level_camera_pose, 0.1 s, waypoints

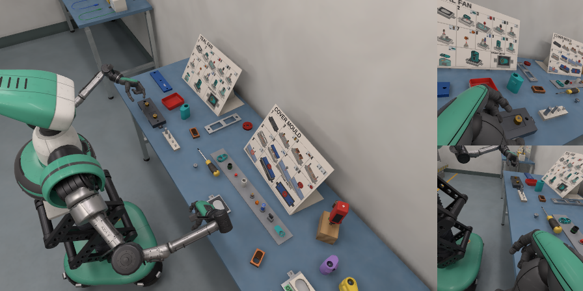R -94 1135 545, -46 88 -7, -16 -1 99, 43, tips 15 7 125, 15 86 126, 6 44 74, -10 40 66, -21 39 60. L -424 1109 1240, 36 58 -73, -90 -1 -45, 30, tips 15 -16 125, 16 -78 125, 6 -44 74, -10 -40 66, -22 -39 60. Base. Camera 1237, 1 77 63, 100 -1 0
R477784386454588493484499599043t500500500i500500500m500500500r500500500l500500500 L394777560536558427410499455030t500500500i500500500m500500500r500500500l500500500 B500500500

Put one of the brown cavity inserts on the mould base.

R479784387453588498493499600042r500500499l499500499 L394777560538557427411500454030m500500499l500500499
